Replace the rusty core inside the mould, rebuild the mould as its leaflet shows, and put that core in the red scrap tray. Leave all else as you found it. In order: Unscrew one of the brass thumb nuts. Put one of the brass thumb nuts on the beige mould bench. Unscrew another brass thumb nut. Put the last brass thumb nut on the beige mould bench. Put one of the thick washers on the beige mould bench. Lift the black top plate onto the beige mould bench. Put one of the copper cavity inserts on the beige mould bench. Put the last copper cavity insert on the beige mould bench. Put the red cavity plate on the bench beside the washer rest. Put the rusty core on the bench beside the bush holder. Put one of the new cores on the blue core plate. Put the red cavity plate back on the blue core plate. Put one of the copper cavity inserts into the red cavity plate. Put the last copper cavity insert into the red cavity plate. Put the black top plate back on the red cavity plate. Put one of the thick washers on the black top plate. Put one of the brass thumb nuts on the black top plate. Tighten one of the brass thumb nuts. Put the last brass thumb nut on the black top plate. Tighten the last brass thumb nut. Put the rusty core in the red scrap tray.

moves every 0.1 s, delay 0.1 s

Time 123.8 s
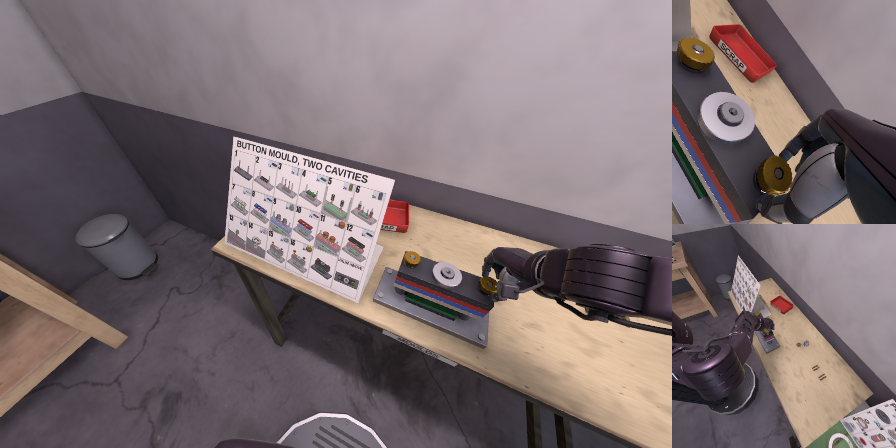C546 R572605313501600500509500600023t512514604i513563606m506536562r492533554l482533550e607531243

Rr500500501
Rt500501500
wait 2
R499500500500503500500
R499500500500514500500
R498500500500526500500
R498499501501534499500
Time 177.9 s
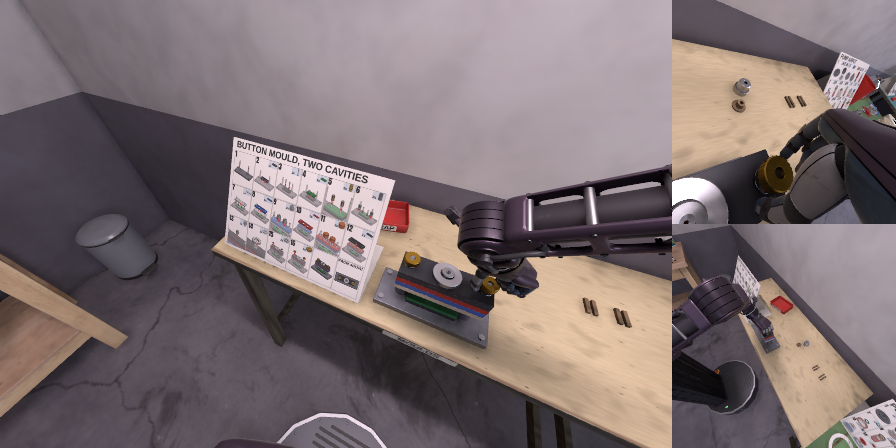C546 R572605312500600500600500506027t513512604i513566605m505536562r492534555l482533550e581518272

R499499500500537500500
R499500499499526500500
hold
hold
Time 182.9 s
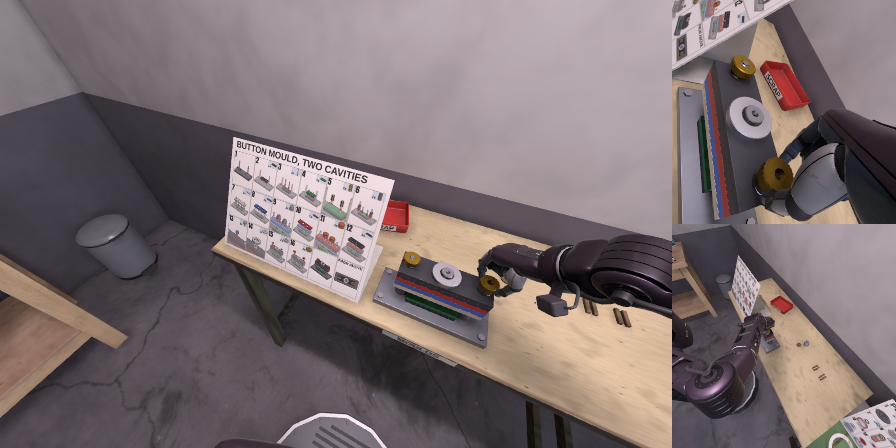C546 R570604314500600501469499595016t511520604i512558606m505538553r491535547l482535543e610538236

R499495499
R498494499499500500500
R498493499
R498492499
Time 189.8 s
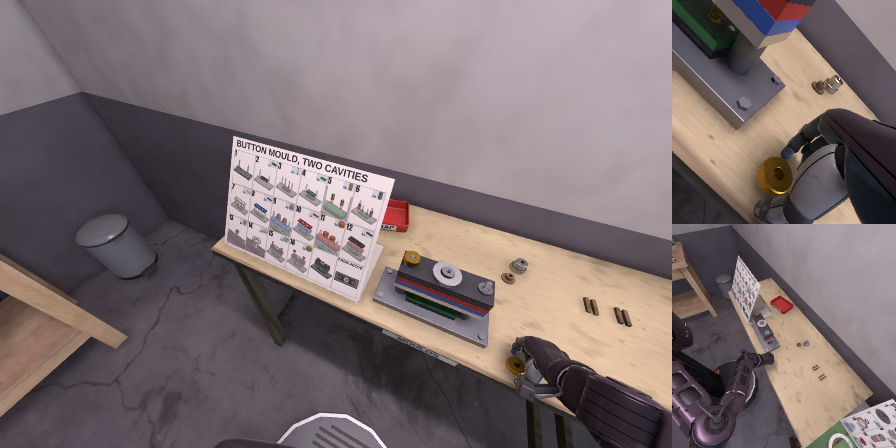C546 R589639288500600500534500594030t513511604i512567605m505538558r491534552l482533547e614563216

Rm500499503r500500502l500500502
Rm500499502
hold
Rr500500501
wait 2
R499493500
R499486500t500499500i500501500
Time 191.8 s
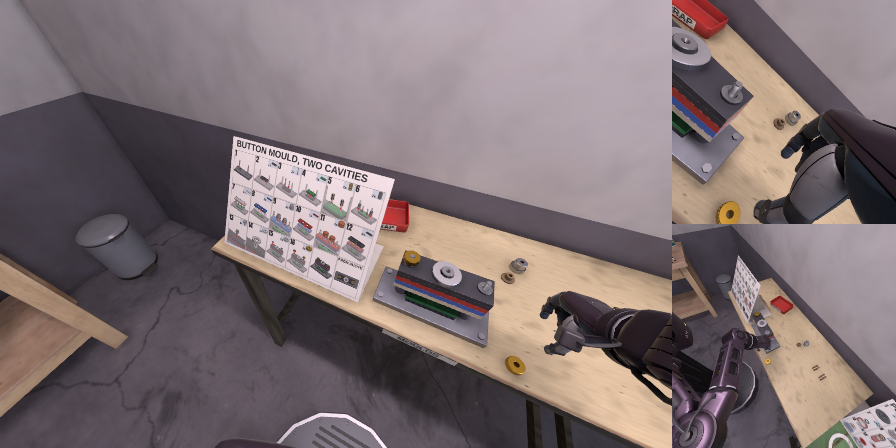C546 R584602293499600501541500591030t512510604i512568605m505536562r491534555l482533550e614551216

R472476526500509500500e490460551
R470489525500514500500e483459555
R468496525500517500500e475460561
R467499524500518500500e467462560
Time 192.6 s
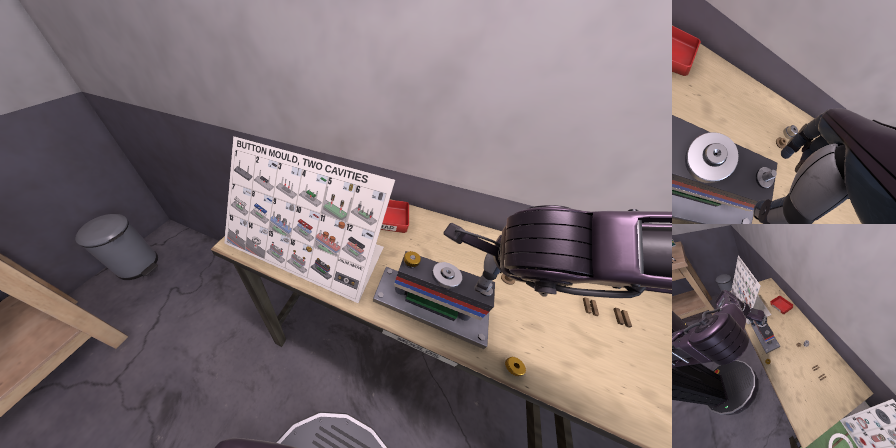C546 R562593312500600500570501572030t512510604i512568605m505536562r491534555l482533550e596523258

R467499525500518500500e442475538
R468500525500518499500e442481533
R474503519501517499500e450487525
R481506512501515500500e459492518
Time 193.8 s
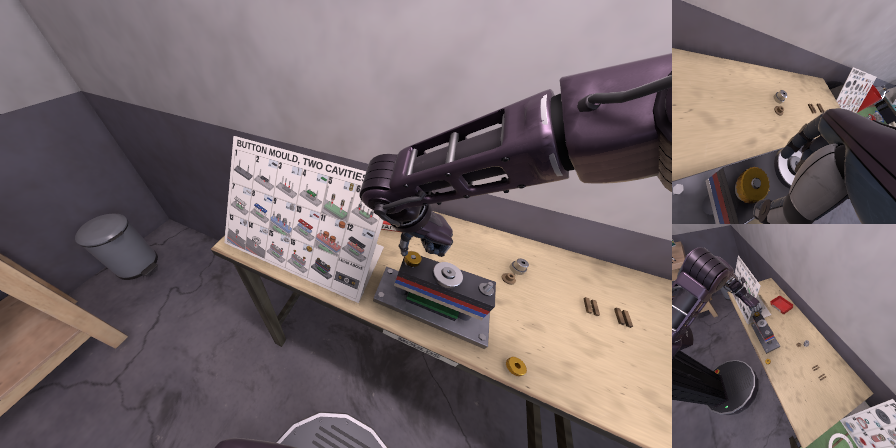C546 R540597327500600500599500515030t512510604i512568605m505536562r491534555l482533550e555516284

hold
hold
hold
R499505499500498500500t500501500
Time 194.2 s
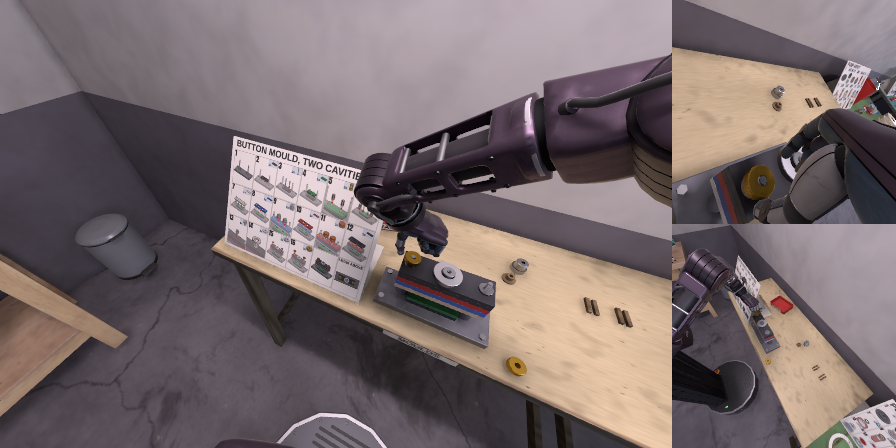C546 R539598328500600500599500512030t512510604i512568605m505536562r491534555l482533550e554517285

R499510499500496500500
R500513499500495500500e506510504
R500513500500495500500t500502500i500498500
R500512500500495500500t500501500i500499500e508512505
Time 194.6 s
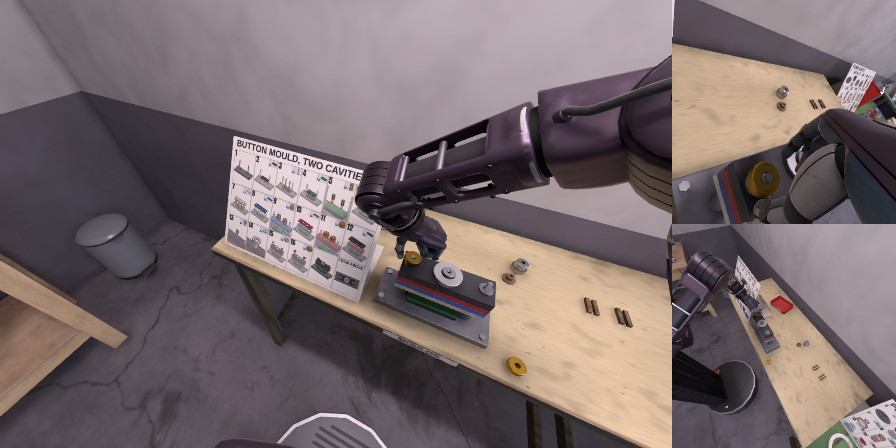C546 R540601327500600500599500516030t513510604i512568605m505536562r491534555l482533550e555518286

R499511500500495500500
R499508499
hold
hold
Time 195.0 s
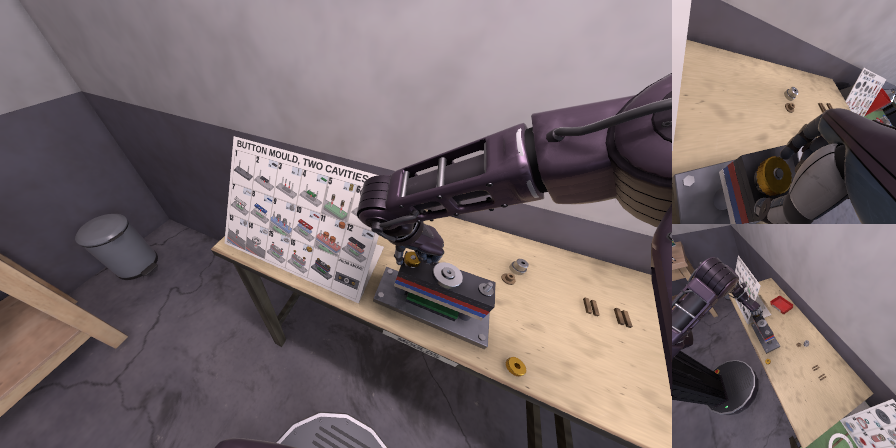C546 R540606328500600500598500522028t513511604i512567605m505536562r491534555l482533550e557522287

Rt500505500i500495500
hold
Ri500495500
Rt500504500i500495500
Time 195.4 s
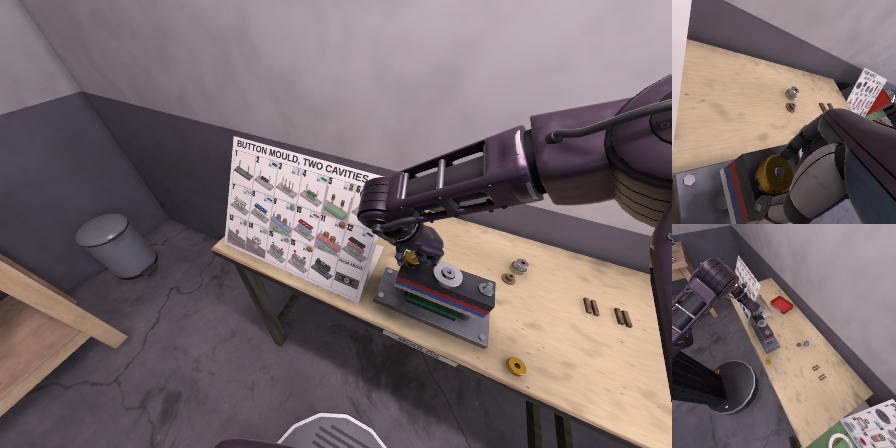C546 R540606328500600500598500522023t513515604i512564605m505536562r491534555l482533550e557522287

Rt500504500i500495500
Rt500504500i500495500
Rt500504500i500501500
Ri501496499
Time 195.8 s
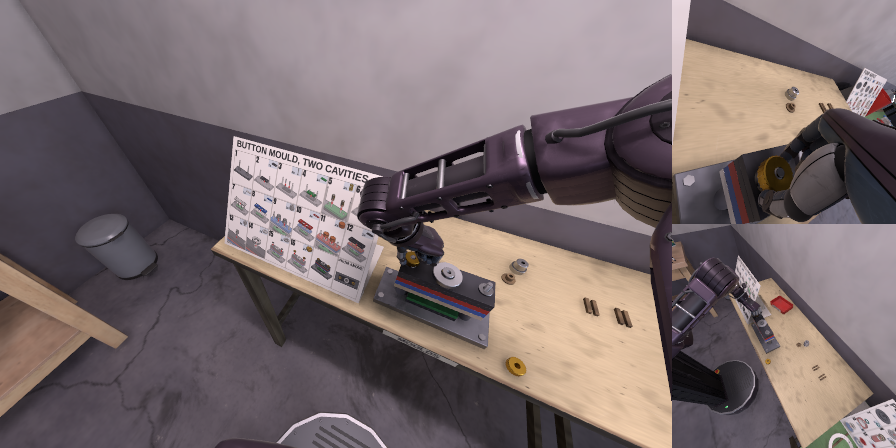C546 R540606328500600500598500522017t513519605i512561605m506536562r491534555l482533550e557522287

Rt501511498i502486497m500500498r500500498l500500499
Rt501519494i503478493m500500497l500500498
Rt502522493i503476492r500500498l501500498
Rt502523492i503476491m500500497r500500498l501500498
Ri504476492r500500498l501500498
Rm500500497r500500498l500500498
Rr500500498l500500498
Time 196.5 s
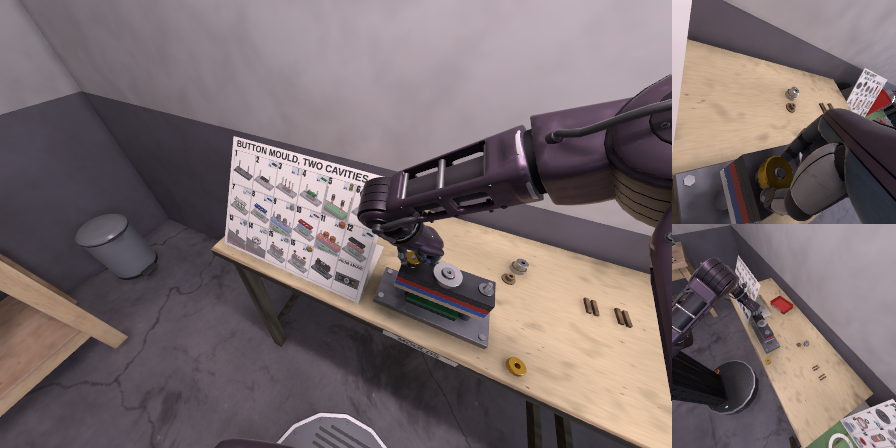C546 R540606328500600500598500522014t512521604i512559605m506536558r492534552l483533547e557522287

hold
Rm500500498r500500498l500501498
hold
R499499499500495500500e506503499
R499499500500487500500m500501498r500501498l500501499
R499499500500480500500
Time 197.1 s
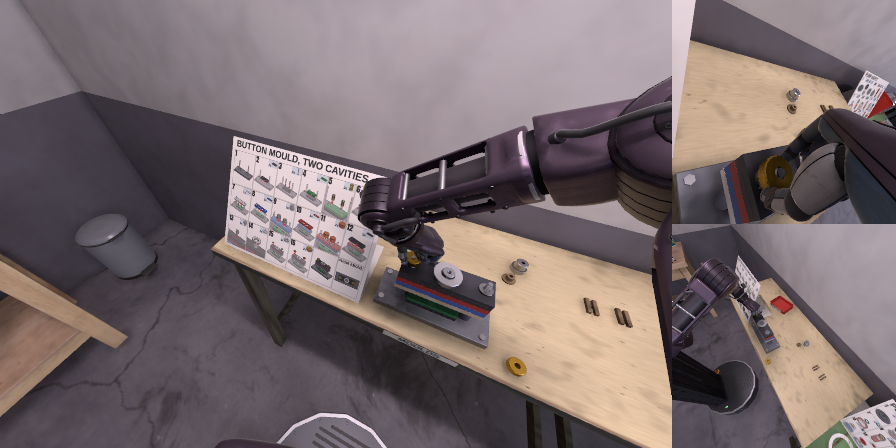C546 R540606328500600500597500525014t513521604i512559605m506536554r492534549l482534544e558522287

R499499500501477500500e507490492
R499499500501476500500
R498499500500476500500
R498499500500476500500
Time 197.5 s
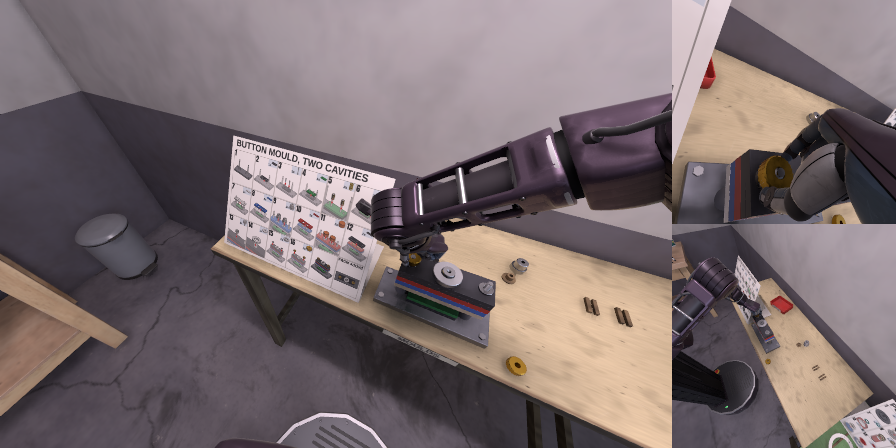C546 R540605328500600500585500553015t513521604i512559605m506537553r492535547l482535543e561520285

R499499500500476500500
R498499500500476500500e525505492
R498499500500476500500e533515492
R498500500500476500500e533516491
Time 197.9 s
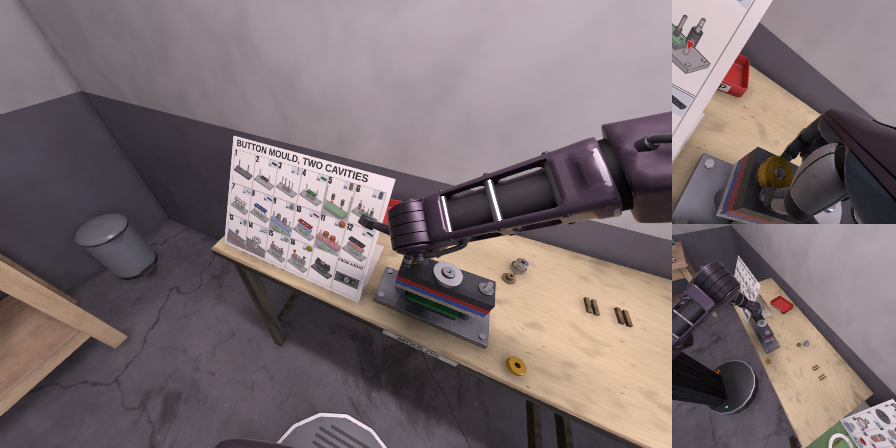C546 R540605328500600500564500577014t513521604i512559605m506537553r492535547l482535543e568520282

R498499499500476500500
R498499499500477500500
R498499499500477501500
R498499499500476501500
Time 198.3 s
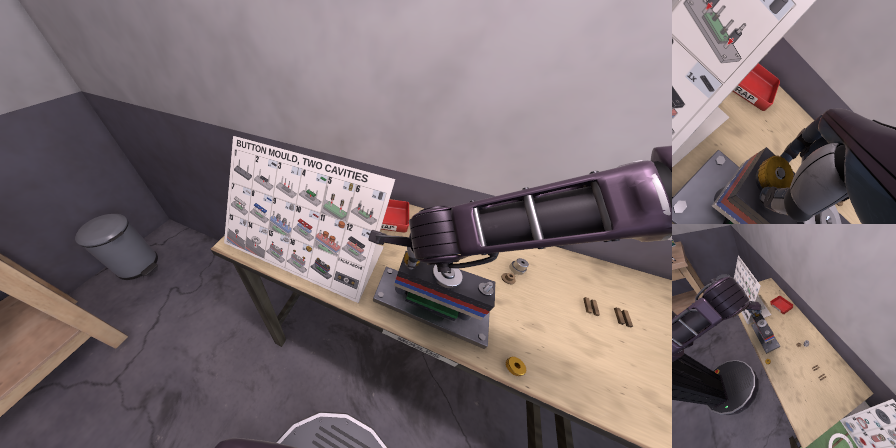C546 R539605329500600500537500593015t513521604i512559605m506537553r492535547l482535543e577524278

R498500499500476500500
R498500499500476500500
R497499499500476500500e517506489
R497499499500476500500
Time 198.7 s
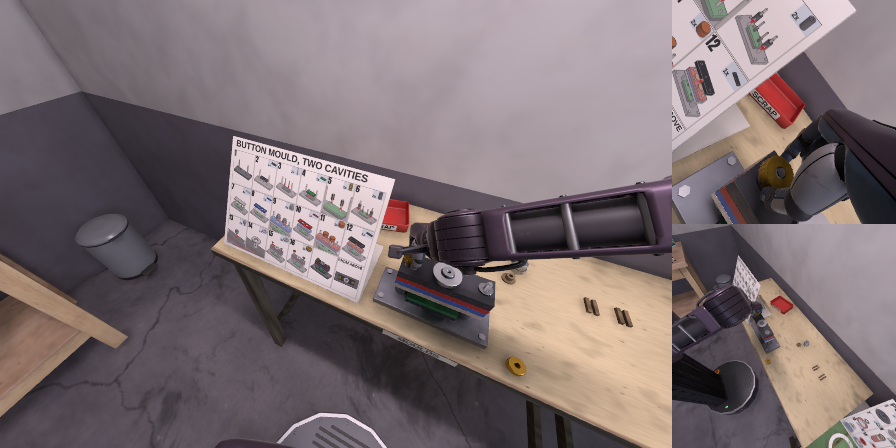C546 R539605329500600500506500600014t513521604i512559605m506537553r492535547l482535543e584524273

R497500499500476500500e514507490
R497500499500477500500e514509490
R497500499500477501500e512508491
R497500499499476500500e510507493
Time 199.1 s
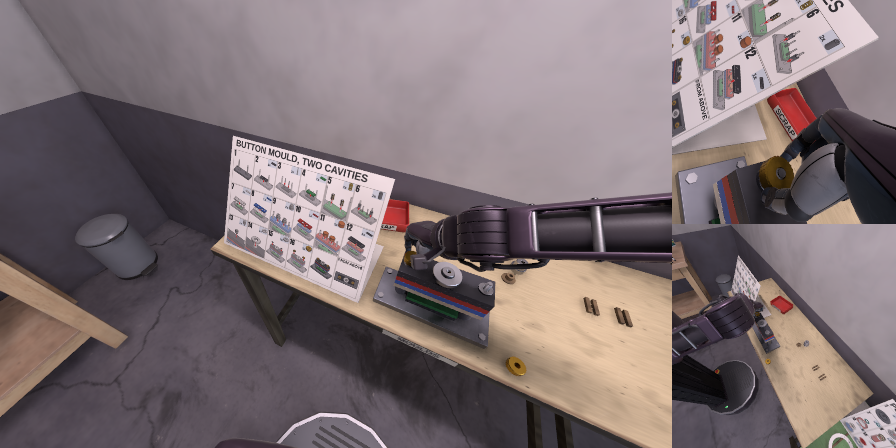C546 R538605329500600501475500597014t512521604i512559605m506537553r492535547l482535543e589527270

R498500499499476500500e509508495
R498500499500481500500
R498500499500489501500e505505498
hold
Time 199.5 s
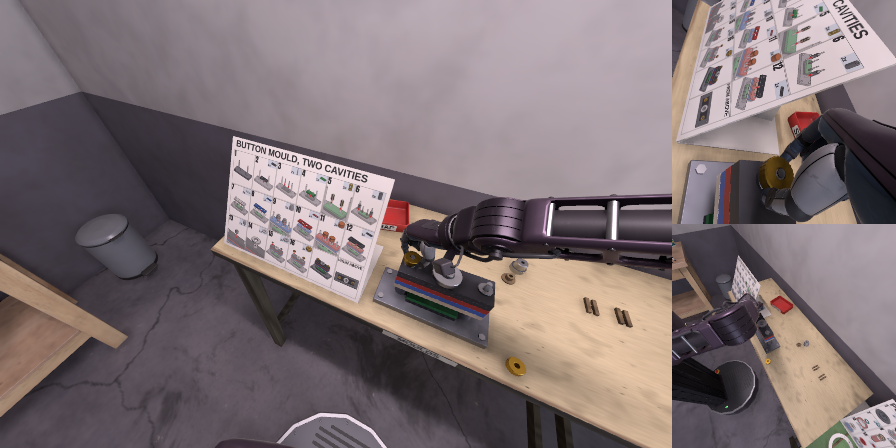C546 R538606329500600501449499586015t512521604i512559605m506537553r492535547l482535543e592530267

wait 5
R498499499500500500500
hold
hold
R498500499
Rt502514497i502485496r500501500
Rt500502500i500497500r500501500
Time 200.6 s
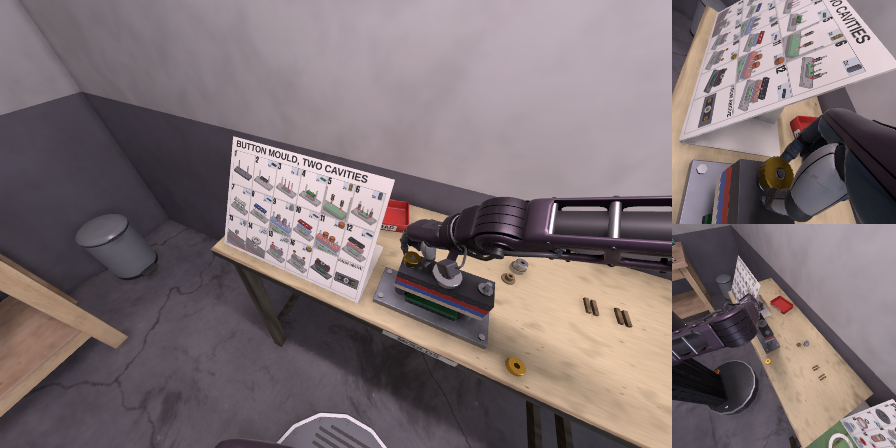C546 R538606329499600501447499585015t512520604i512559605m506537553r492535547l482535543e593531267

Rt500498500i500502500r500499500
Rt500497500i500504500r500499500
Rt500493500i500507500m500500501r500499501l500500501
Rt501492500i501507500m500499505r500500503l500498502
Rt501495500i501504500m500500505l500499504
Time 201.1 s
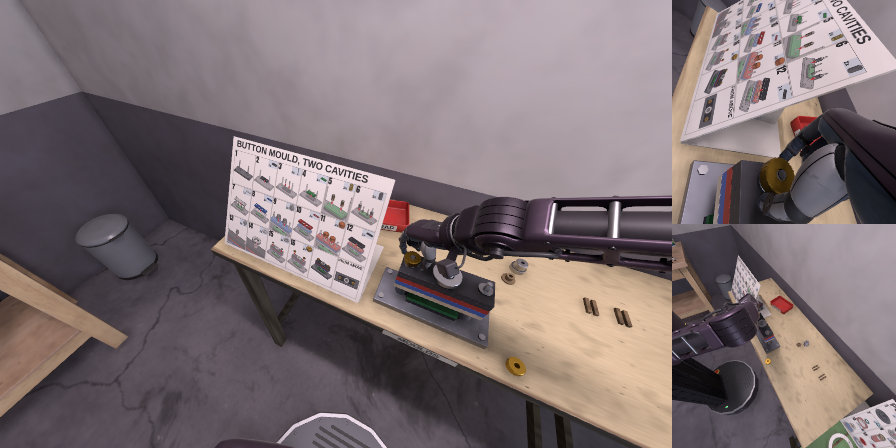C546 R538606329499600501447499585024t512515604i512565606m506537553r492534548l482535544e594531267

Rm500500505r500500505l500499503
R499500500499505499500m500500505
R499500499499516499500t500501500i500499500r500500504l500500501
R498499499500526500500r500500502l500500501
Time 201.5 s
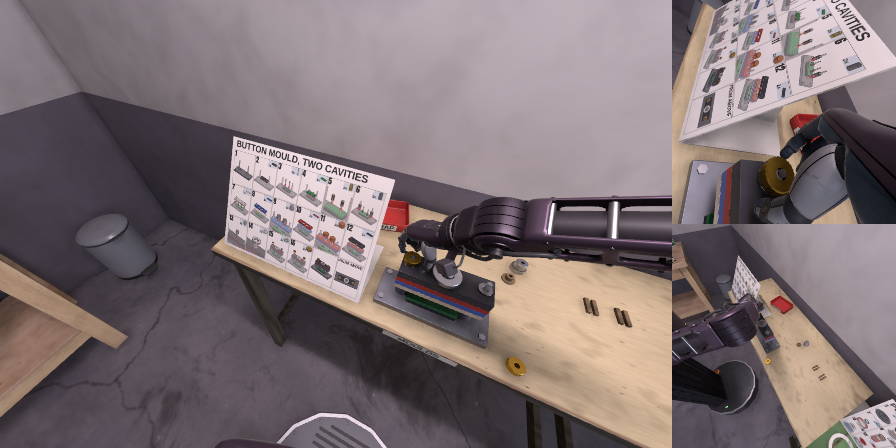C546 R538606329500600500451500587028t512511604i513567606m506537561r492534553l482533547e593531267

R498498500501531500500l500500501
R499499500500532500500l500500501
R498499500500532500500l501500502
R498500500500532500500
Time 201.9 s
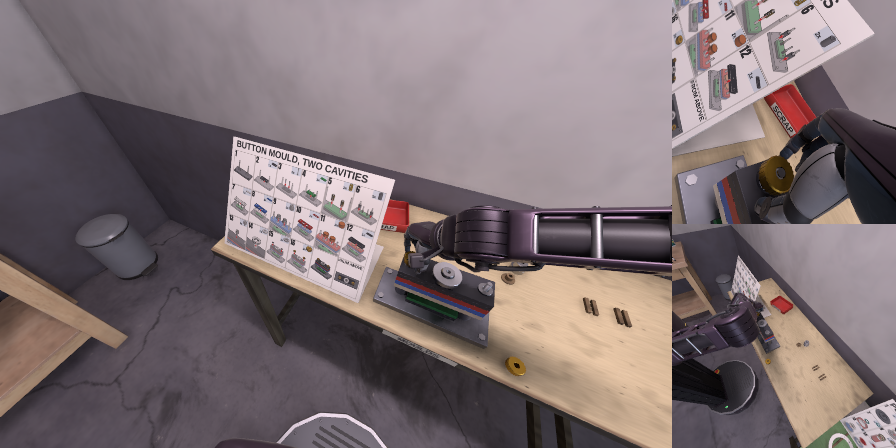C546 R539606329499600500488500599027t513512604i513566606m506537562r492534555l482533548e593534269

R498500500500532499500
R498500500500532499500e480497518
R498500500500532500500e473487518
R498500500500532500500e466476518
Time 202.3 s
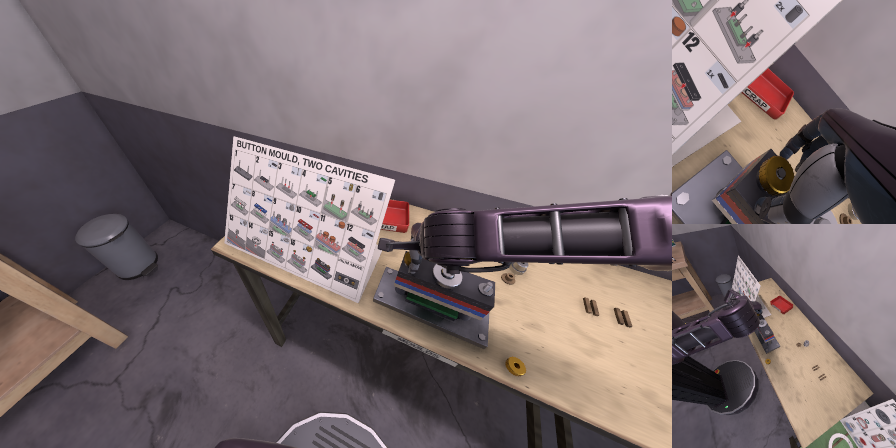C546 R539606329500600500530500595027t513512604i513566606m506537562r492534555l482533550e588535275

R499500499500532500500e462474517
R499499500500532499500e462478515
R499500500500532499500e462481512
R499499500500532499500e461483511
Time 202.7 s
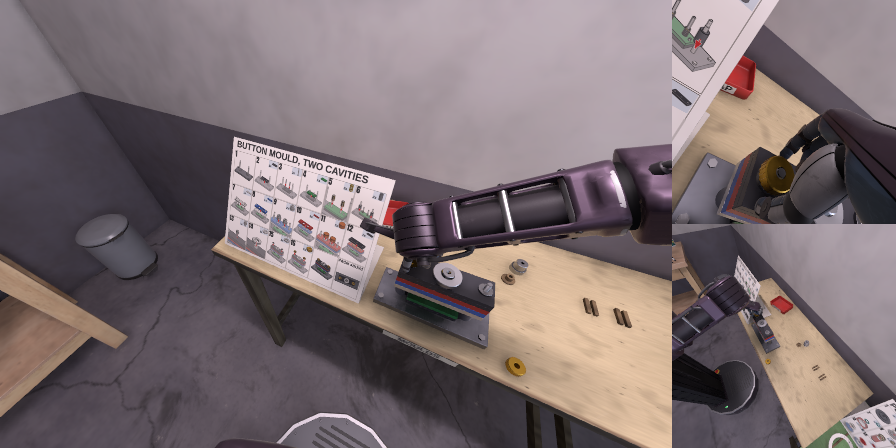C546 R539606328499600500567500574027t513512604i513566606m506537562r492534555l482533550e575526281

R499499500500531500500e464486509
R499499500500531500500
R499500500500532500500
R499499500499528499500
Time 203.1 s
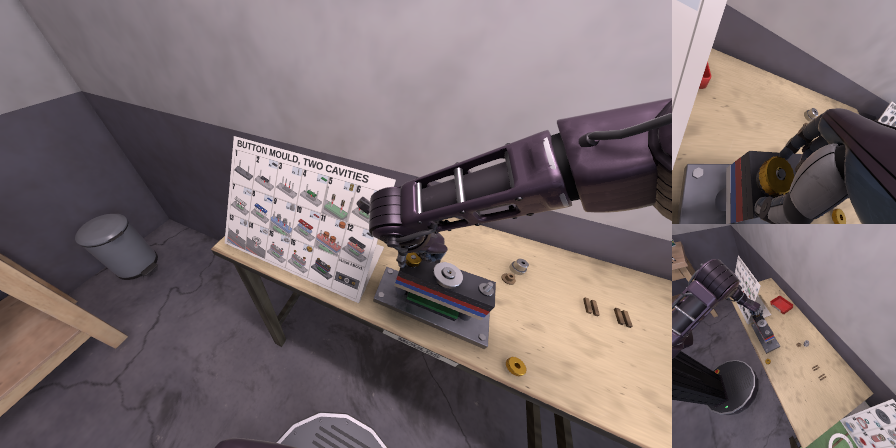C546 R540606328500600501591500541027t513512604i513566606m506537562r492534555l482533550e562521285

R499499500499517500500
hold
R500500499
Rt500505500i500495500
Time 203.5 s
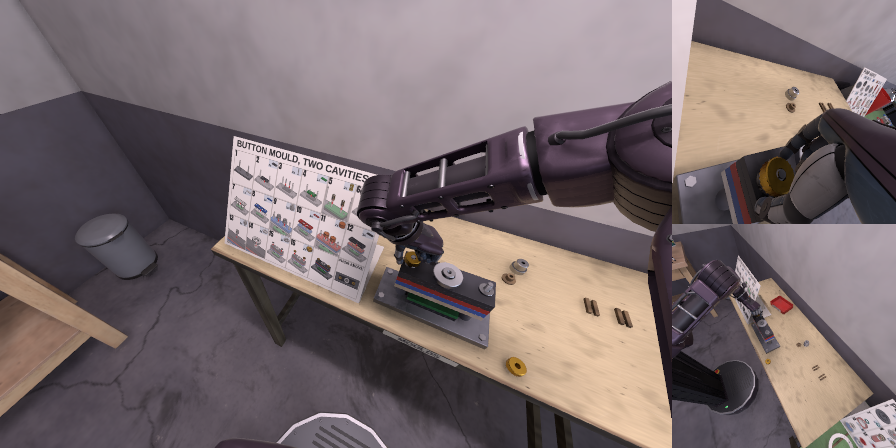C546 R540605328500600500598500521027t513512604i513566606m506537562r492534555l482533550e558524287

hold
Rt500505500i500494500
Rt500504500i500494500
Rt500504500i500494500
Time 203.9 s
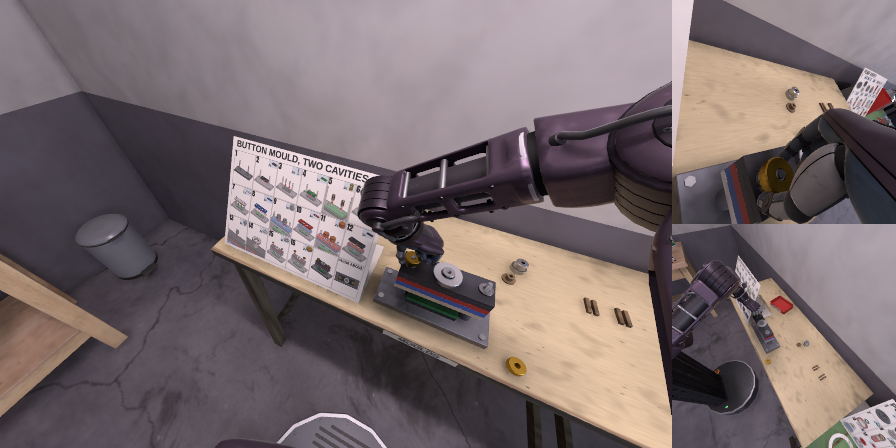C546 R540606328500600500598501521019t513517604i513561606m506537562r492534555l482533550e558524288

Rt500504500i500499500
Rt500503499i500494498
Rt500509498i501488497m500500499r500500499l500500499
Rt501514496i502483495m500500497r500500497l500500498
hold
Rt501515497i503484496m500500497l500500498
R498499499500499499500m500500497r500500498l500500498
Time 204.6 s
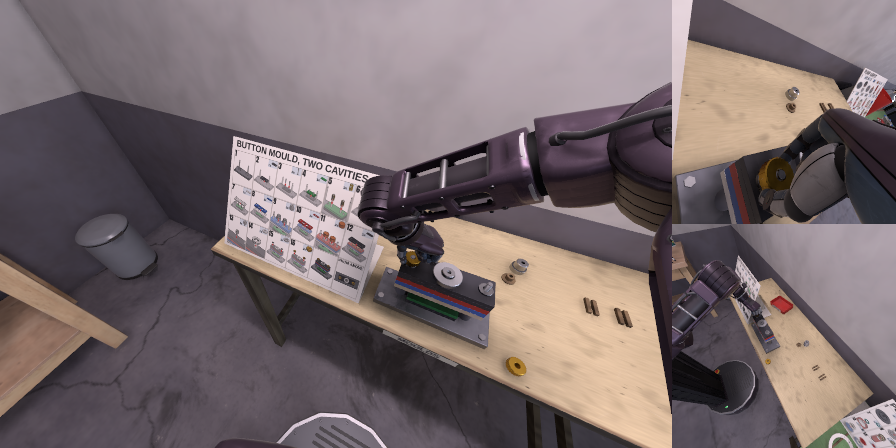C546 R540606328500600500598501521016t513519604i512558605m506537559r492534553l482533548e558524287

R499499499500492499500r500500498
R499500499501482500500m500500497r500500498l501501498
R499500499501475500500e509490492
R499500499500472500500t501514496m500500498r500500498l500500498
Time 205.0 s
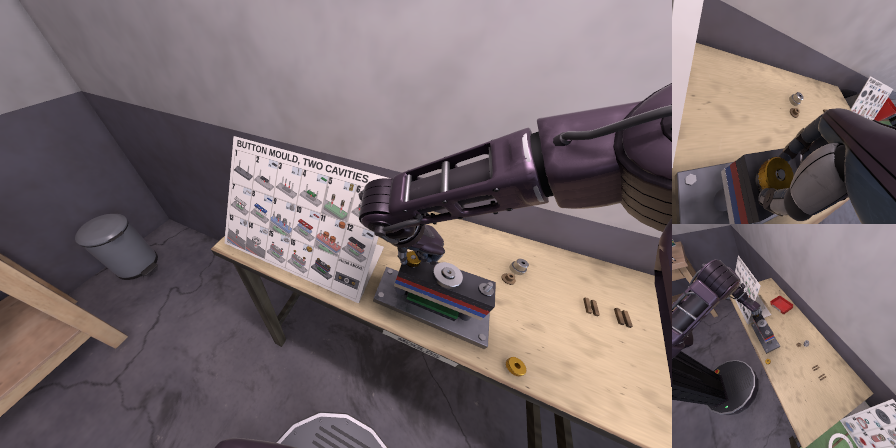C546 R540606328500600500595500531015t513520605i513558606m506537556r492534551l482533546e560523287

R498500499500472500500
R498500499500472500500m500501498r500501498l500500498
R498499499500473500500
R498499499500473500500e526504490
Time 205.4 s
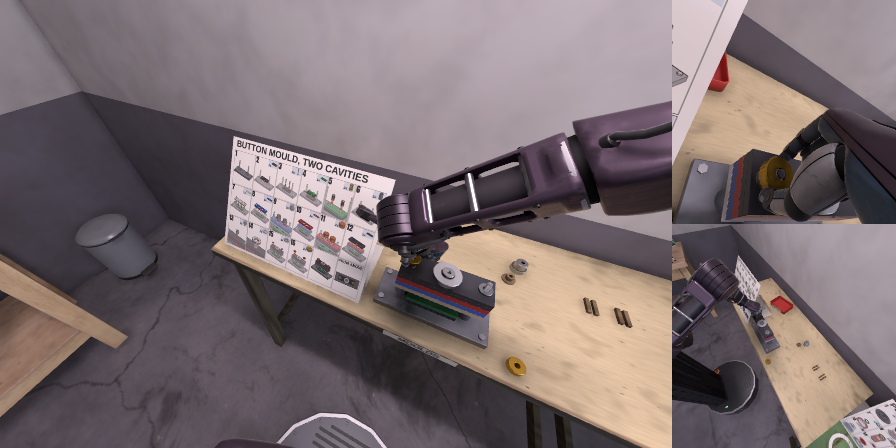C546 R540606328500600500577500563015t513520604i513558606m506537554r492534548l482534544e564520283

R498499499500473500500e534514490
R498500499500472501500t500513497i502483495r499501499l500501500e536517489
R499500499500472500500
R499500499500472500500
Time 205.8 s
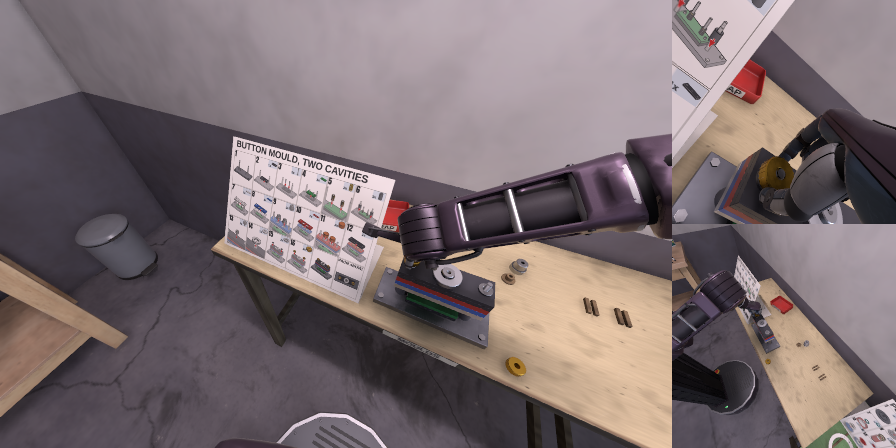C546 R539606329500600500550500586016t513520604i513559606m506538553r492535547l482534543e575523279

R499500499500473500500
R499500499500473500500
R499500499500473500500
R498500499500473500500e519508487
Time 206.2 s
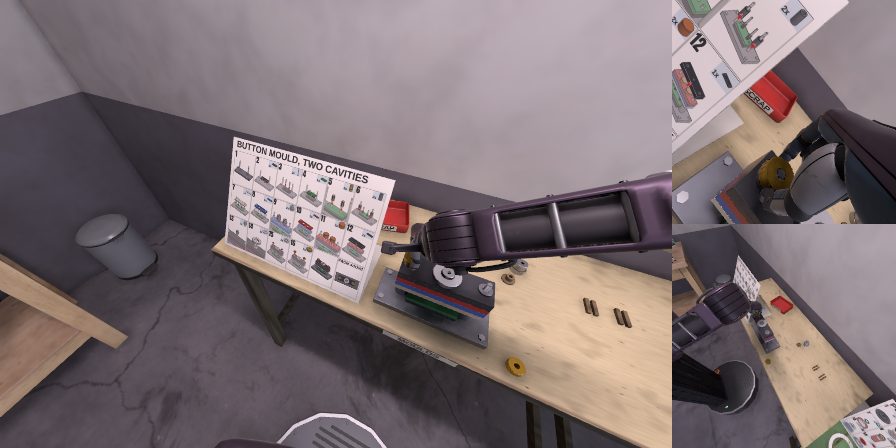C546 R539606329500600500516500599016t513520604i513558606m506538553r491536547l482535543e583525274

R499500499500473501500e519511487
R499500499500473501500e519513488
R499501499500473500500e516512490
R499501499499473500500e513512492
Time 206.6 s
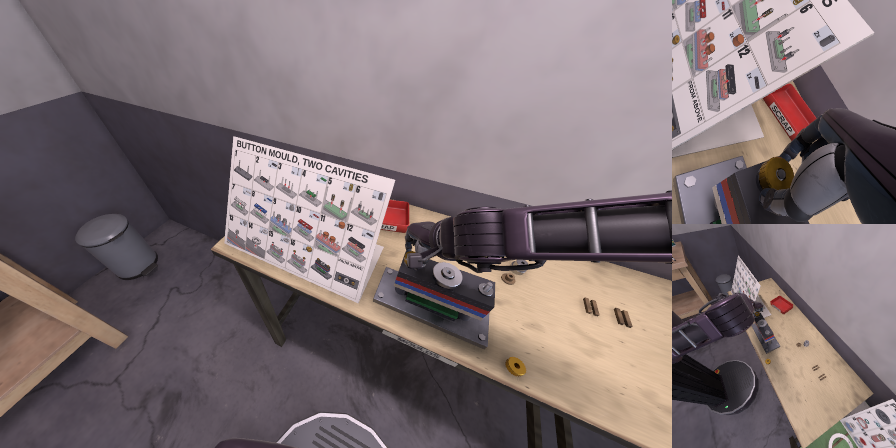C546 R539606329500600500480500598016t513520604i513558606m506538553r491536547l482535543e590528270

R499501499499473500500e509509494
R499500499500473500500
R499500499500480500500
hold
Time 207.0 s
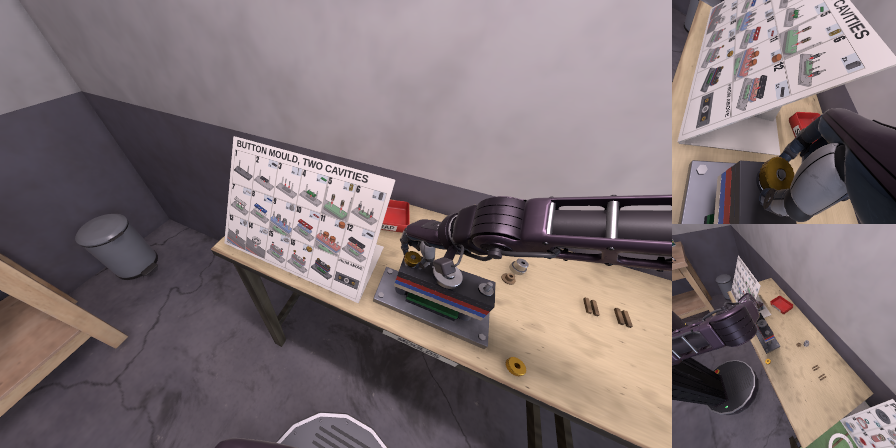C546 R538606329500600500446500584016t513520604i512558606m506538553r491536547l482535543e593530267

hold
R499500499500500500500
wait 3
Rt500508498i501490497
Rt500501500i500498500
Rt500498500i500502500
Rt500496500i500503500
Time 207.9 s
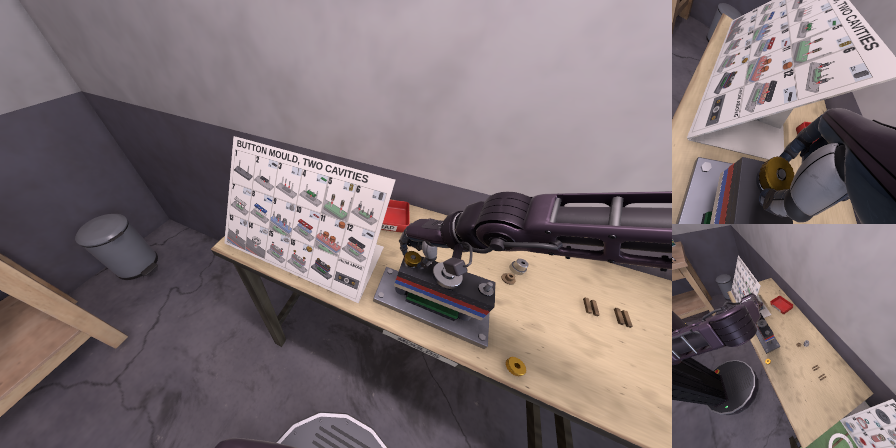C546 R538606329499600500440500580017t512519604i512560606m506538553r491536547l482535543e593530267

Rt500492500i500508500m500500501r500499501l500500501
Rt500494500i501507500m500499505r500498503l501498502
Ri500504500m500498506r500499505l500498504
Rm500499506l500499503
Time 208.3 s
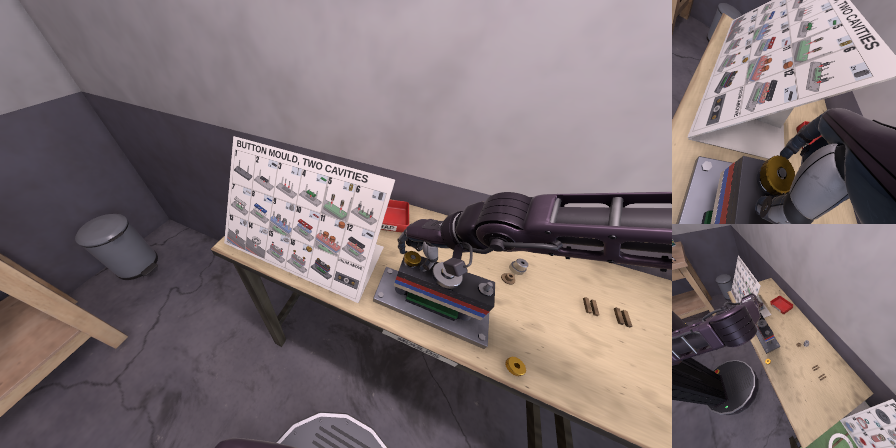C546 R538606329499600500440500580027t512512604i513567606m506537556r491534549l482533544e593530267

R498500500500504500500i500499500m499500505r500500502e501502500
R498500499500516499500r500500502l500500501e504508499
R499500499500527499500l500500501
R499499500501533500500r500500502l500500501
